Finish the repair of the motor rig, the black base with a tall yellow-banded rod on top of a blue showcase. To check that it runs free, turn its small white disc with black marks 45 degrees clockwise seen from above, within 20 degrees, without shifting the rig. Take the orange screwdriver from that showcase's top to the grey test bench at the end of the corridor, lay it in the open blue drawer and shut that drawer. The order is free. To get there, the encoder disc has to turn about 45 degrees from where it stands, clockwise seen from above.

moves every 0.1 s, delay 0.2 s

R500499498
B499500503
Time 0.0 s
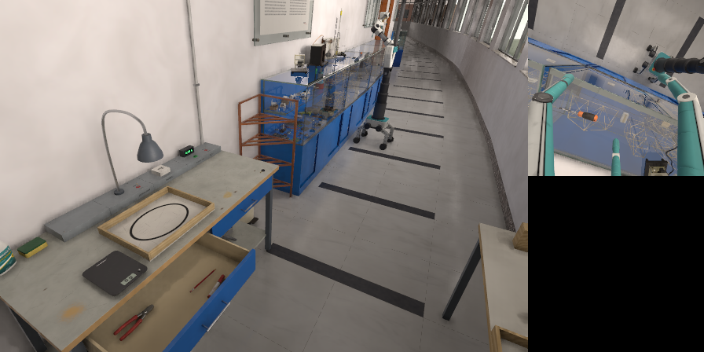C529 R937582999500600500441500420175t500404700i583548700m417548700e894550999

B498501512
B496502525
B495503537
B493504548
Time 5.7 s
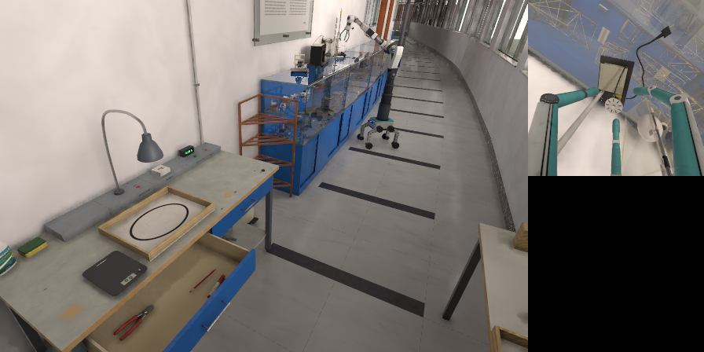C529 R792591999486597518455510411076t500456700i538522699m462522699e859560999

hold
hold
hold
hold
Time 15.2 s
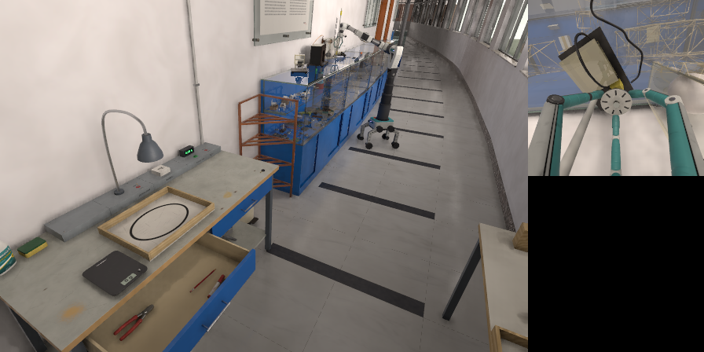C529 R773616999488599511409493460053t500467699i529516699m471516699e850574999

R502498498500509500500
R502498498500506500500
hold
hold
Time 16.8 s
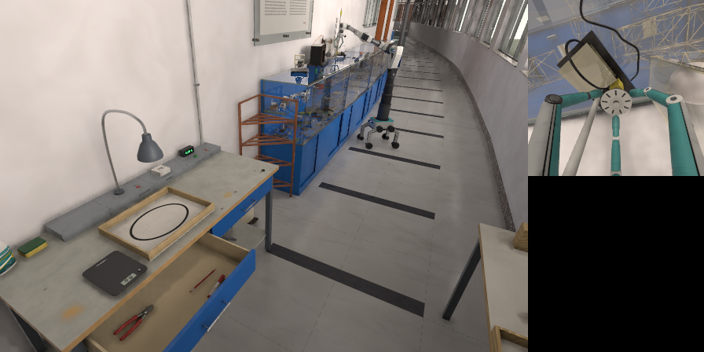C529 R773616999489599513404493472062t500462699i532518699m468518699e849574999

hold
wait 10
R502496499
R502494499
R502491498
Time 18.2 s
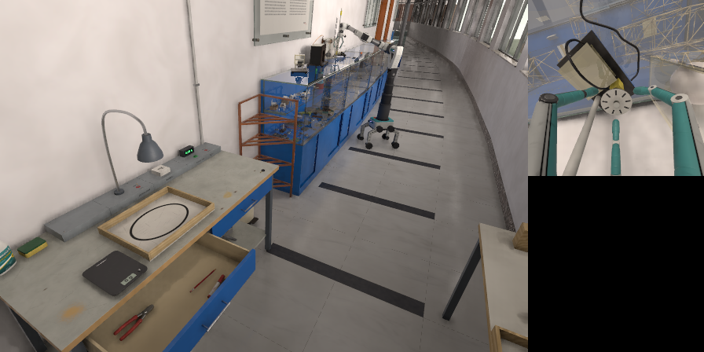C529 R773616999489599513404493472078t500455699i539522699m460523699e849574999

R503489498
R503485498
R504482498
R505480499
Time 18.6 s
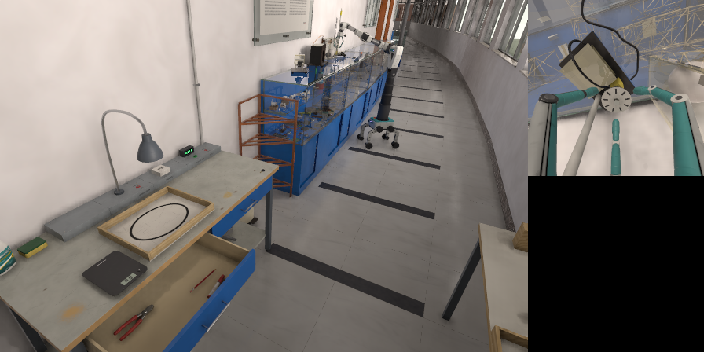C529 R773613999489599513404493472078t500455699i539522699m460523699e850573999

R507478499
R507477499
R507476498
R508477498
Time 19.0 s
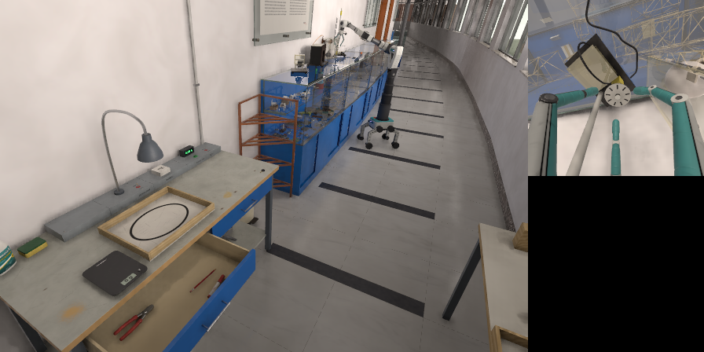C529 R774608999489599513404493472078t500455699i539522699m460523699e851570999

R508480498
R507486499
hold
hold
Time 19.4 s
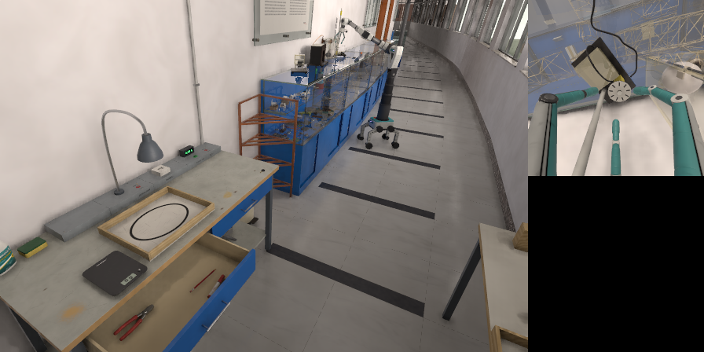C529 R776600999489598513404493472078t500455699i539522699m460523699e853567999

hold
R507498496500501500500
R514497494
R521496492500502500500
R526496492499503500500
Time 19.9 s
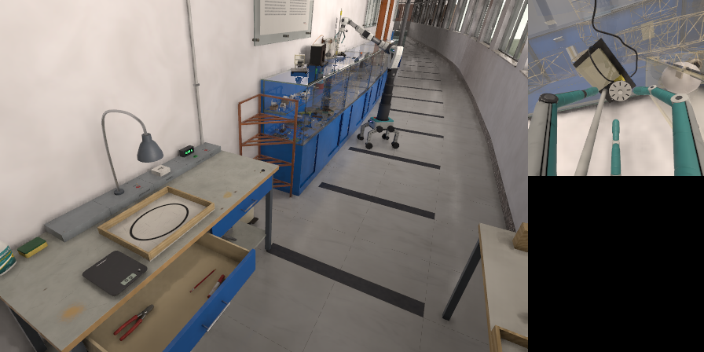C529 R777599999489599513404493472078t500455699i539522699m460523699e853566999

R530496492499503500500
R533496494499504500500e504495478
R535495496499504500500e506494480
R536495498499505499500e509489484
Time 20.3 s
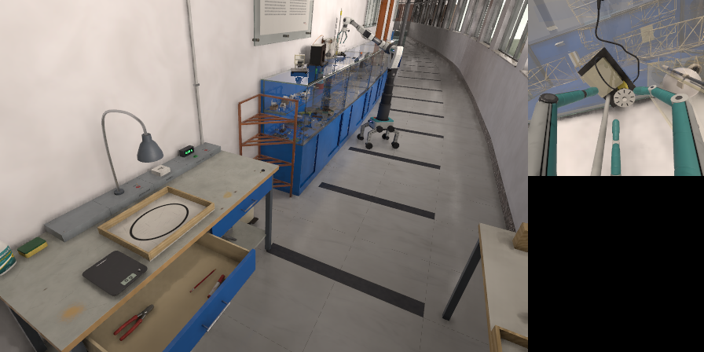C529 R784598999489599512403492475078t500455699i539522699m460523699e854565999

R536496503499505499500e510486490
R535497507499506499500e508487495
R537498512498506499500e506491500
R540499516498507499500e503494503
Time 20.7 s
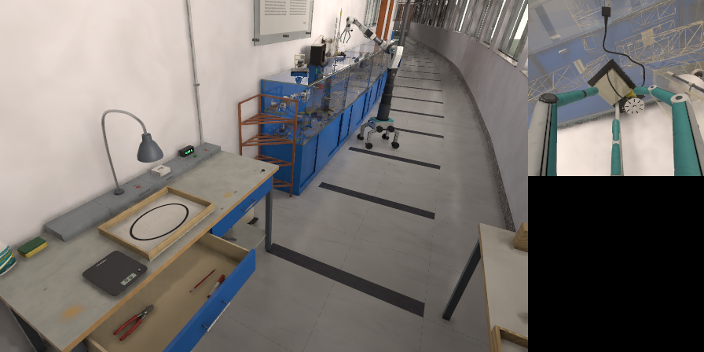C529 R796597999489599511402492480078t500455699i539522699m460523699e857562999

R544500521498507498500e502494507
R547500524498507498500e502493510
R549500527498508498500e502492514
R549500530498508499500
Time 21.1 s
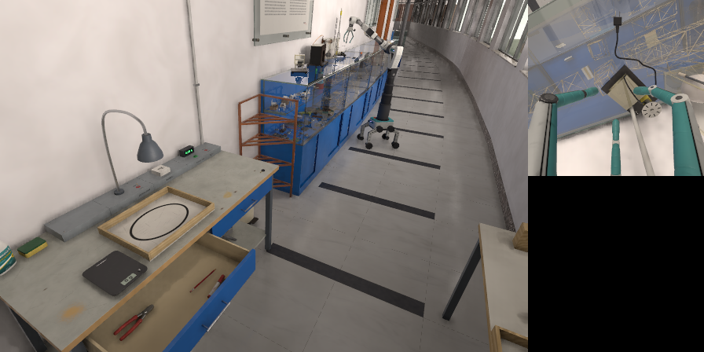C529 R809597999491599510401492488078t500455699i539522699m460523699e859558999

R548500534498508499500
R547500537498508499500
R545501539498508498500
R542502539498508498500
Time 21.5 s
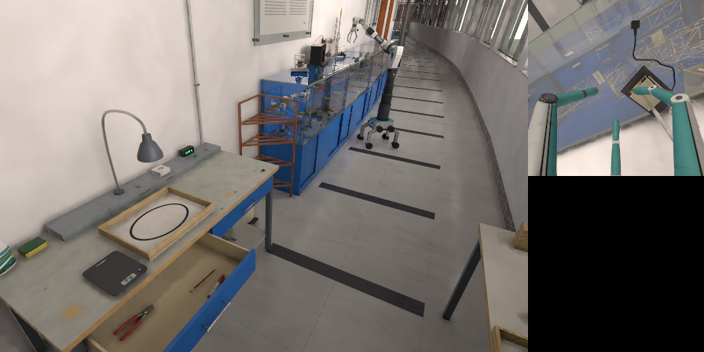C529 R825597999493599508400493497078t500455699i539522699m460523699e860555999

R541503540498508498500e504494538
R541504541499508499500e505494540
R542505543499508499500e507494543
R542505543499508499500
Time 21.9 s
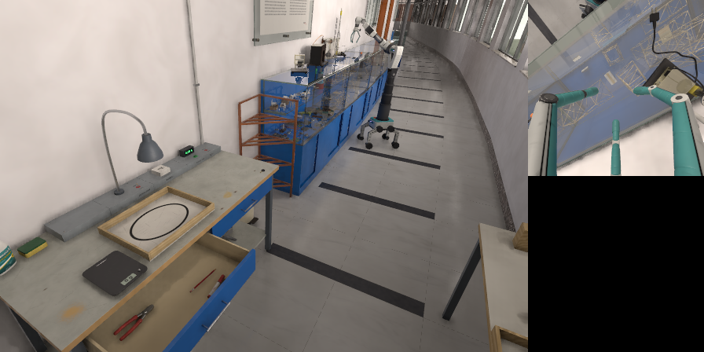C529 R837598999495600506400495505078t500455699i539522699m460523699e861553999

R541505543499508499500
R541506542499508499500
R541508542499507498500
R540509542499507498500
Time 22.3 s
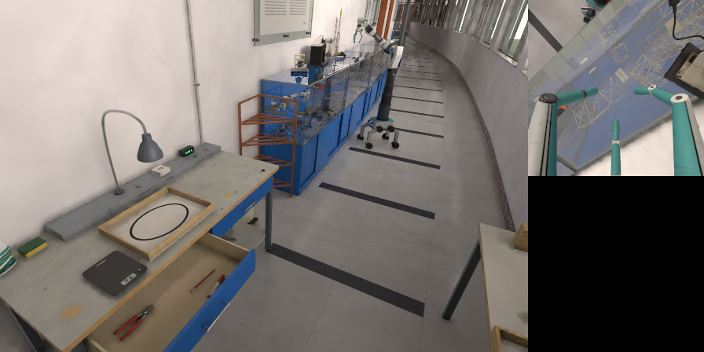C529 R853601999497600504401496516078t500455699i539522699m460523699e864551999

R537510542499507499500
R535510540499507499500
R533511538499507499500e517505547
R532511536499507499500
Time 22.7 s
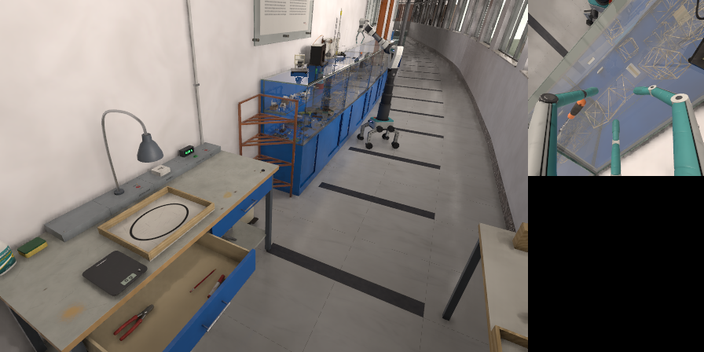C529 R866604999499600502403498524078t500455699i539522699m460523699e867551999

R530512535499507499500
R529512535499506499500
R527513533500505500500
R526514530500504500500
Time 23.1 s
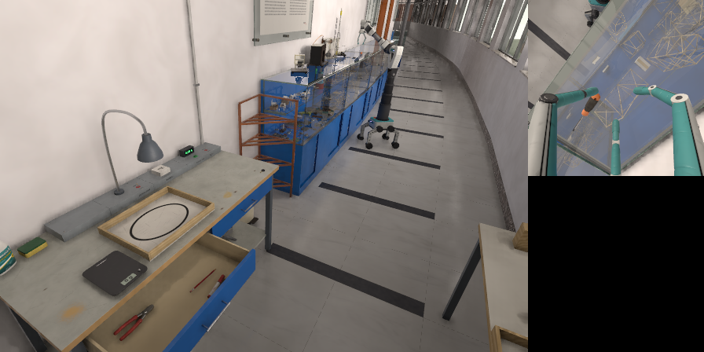C529 R876608999500600500405500532078t500455699i539522699m460523699e873553999

R524516526501503500500
R522517523501503500500
R520519521
R519519519500502500500
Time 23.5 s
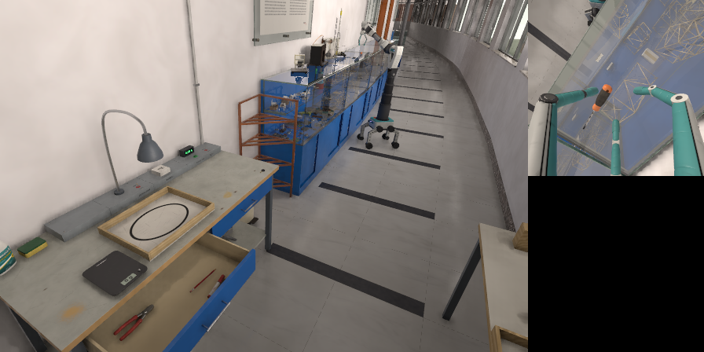C529 R885613999500600499407501537078t500455699i539522699m460523699e878556999

R517518517500502500500
R515517516
R512515513501502500500
R510512510
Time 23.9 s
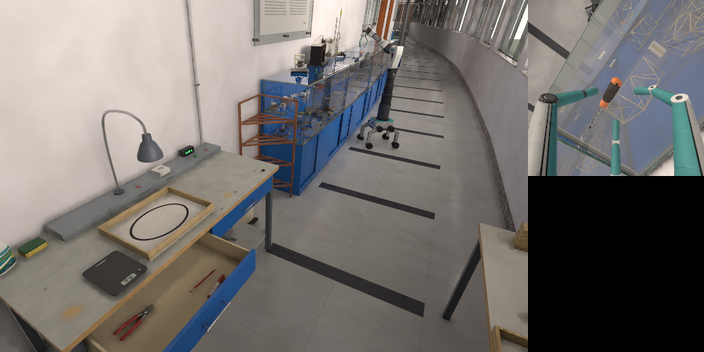C529 R891620999501600499408501540078t500455699i539522699m460523699e882559999

R507507505
hold
hold
R502499498
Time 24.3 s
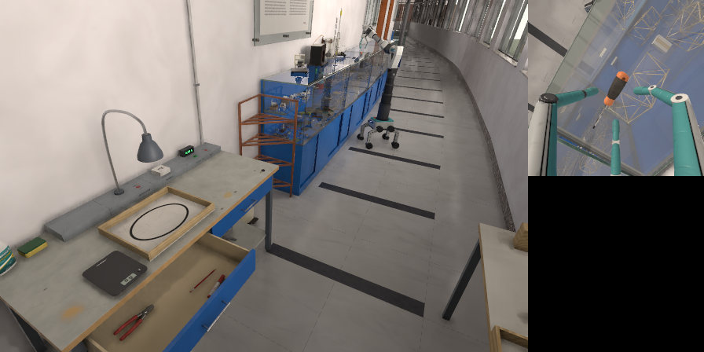C529 R894625999501600500409501541078t500455699i539522699m460523699e884562999

hold
hold
R501503498
R501507498
R501513498
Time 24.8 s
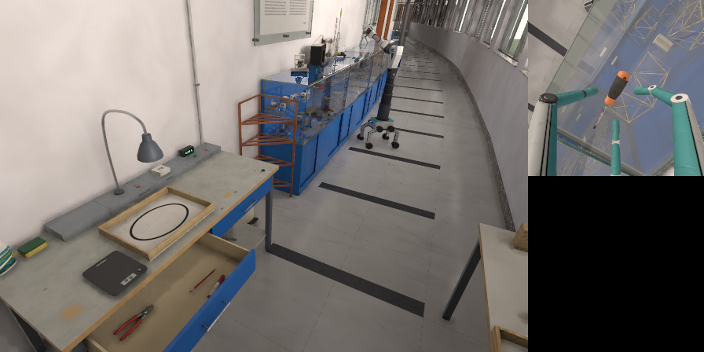C529 R894625999501600500409501541078t500455699i539522699m460523699e884562999

R501516498500499500500
R501519497
R501520497500498500500e501508506
R501521497
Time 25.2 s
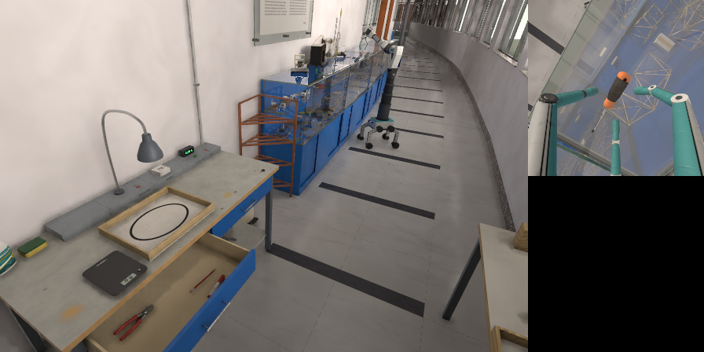C529 R894630999501600500409501541078t500455699i539522699m460523699e883563999

R501521498500498500500
R501521497
R500520497
R500517497500499500500
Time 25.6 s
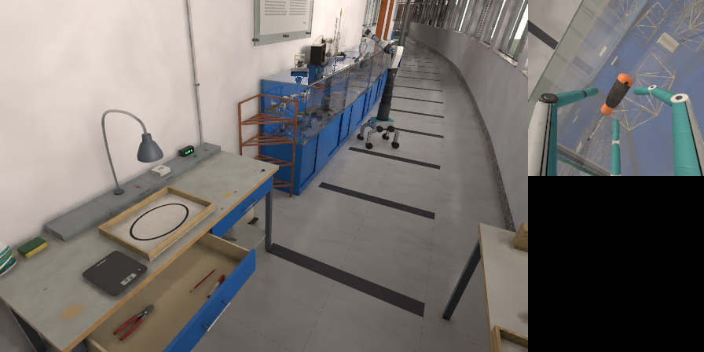C529 R894638999501600500408501539078t500455699i539522699m460523699e881565999

R501513497
R501508498
R501503498
hold
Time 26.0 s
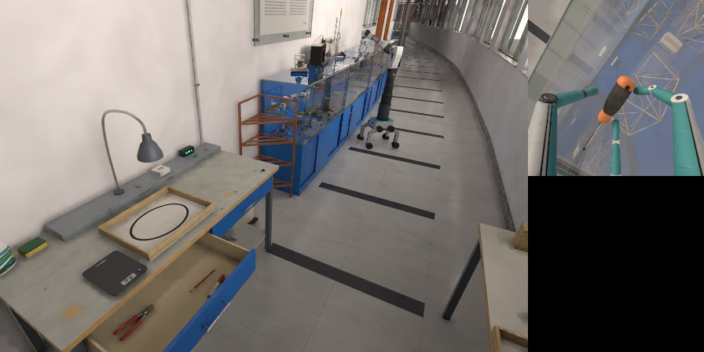C529 R894643999501600499408501538078t500455699i539522699m460523699e880567999

Ri500501501
Rm500501501
Ri501501501
Rt500505500i496498500m504498500
hold
Rt500505500m505498500
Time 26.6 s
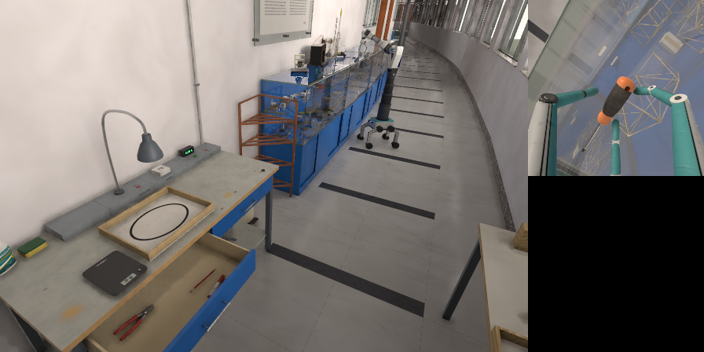C529 R894644999501600500407501538078t500455699i539522700m460523700e879567999

Rt500505500i496498500m504498500
Rt500505500i496498500m504498500
Rt500505500i496498500m504498500
Rt500505500i496498500m504498500
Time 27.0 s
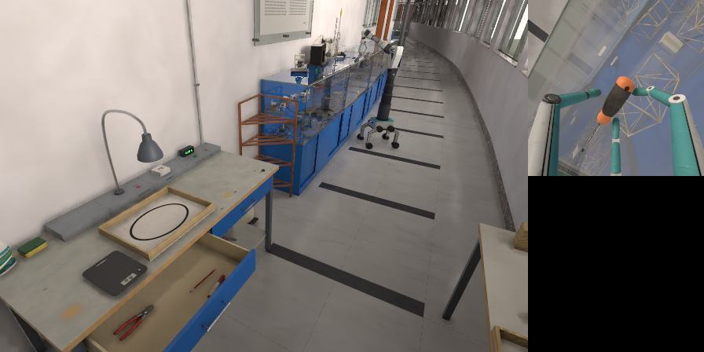C529 R893644999501600500407501538069t500460699i536521699m464521699e879567999

Rt500505500i496498500m504498500
Rt500505500i496498500m504498500
Rt500505500i496498500m504498500
Rt500505500i496498500m504497500
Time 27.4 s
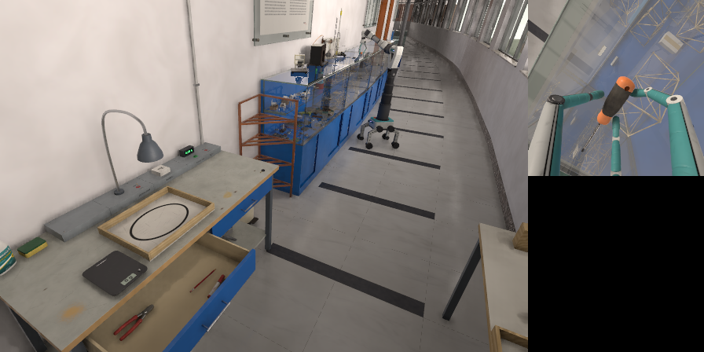C529 R893644999501600500407501538057t500468700i531518699m468519699e879567999

Rt500505500i496498500m504497500
Rt500505500i496498500m504498500
Rt500501500i496497500m504498500
Rt500499500m504498500
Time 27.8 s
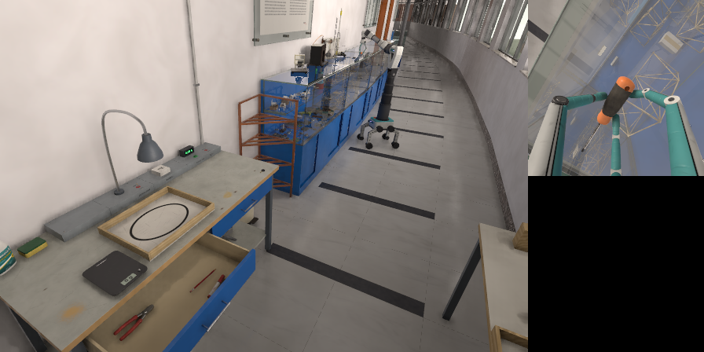C529 R893644999501600500407501538048t500474700i528516699m472516699e879567999

Ri496497500m504498500
Ri496497500m504498500
Ri496497500m504498500
Ri501500500m504497500
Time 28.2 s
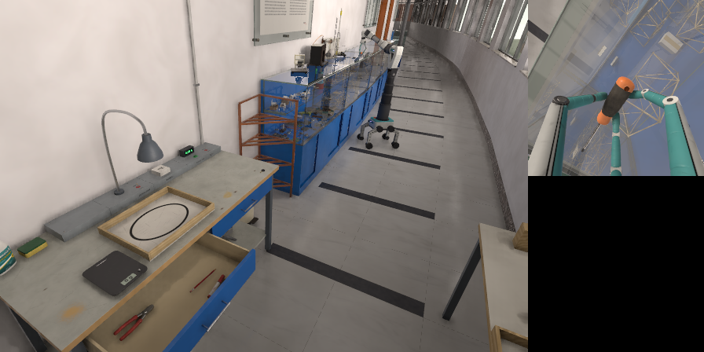C529 R893644999501600500407501538043t500474700i526516699m477514699e879567999

Rt500502500i499499500m500499500
Rt500509497i490494497m508494497
Rt500517495i480488494m517489494
Rt500520494i476485492m523485491
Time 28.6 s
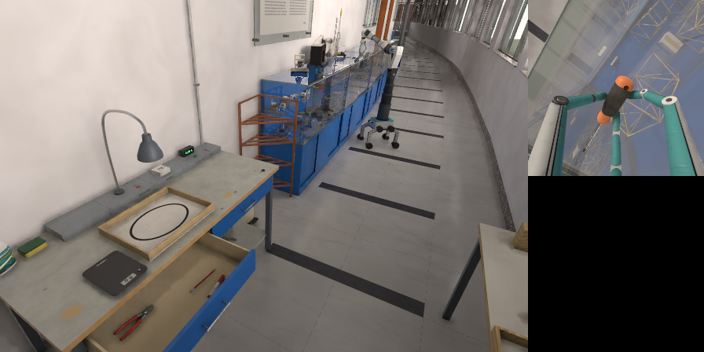C529 R893644999501600500407501538040t500474700i525515699m480513699e879567999

Rt500519494i482486493
Rt500519494i487487494m518485492
Rt500520494i491488496m515483493
Rt500519494m514483493
